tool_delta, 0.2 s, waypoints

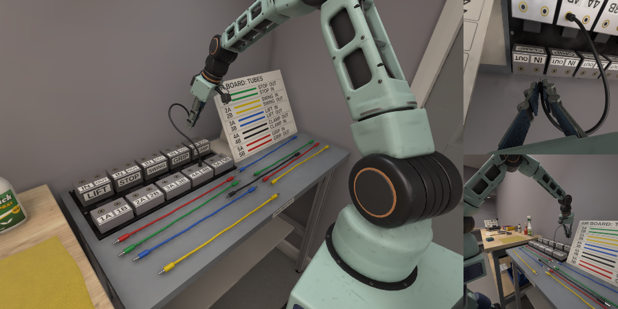R -128 370 822, -39 91 16, -38 0 -93, 11. Base. Camera 518, 2 52 85, 100 -4 0

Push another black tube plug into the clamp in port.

R505496520501501501489 B500500500
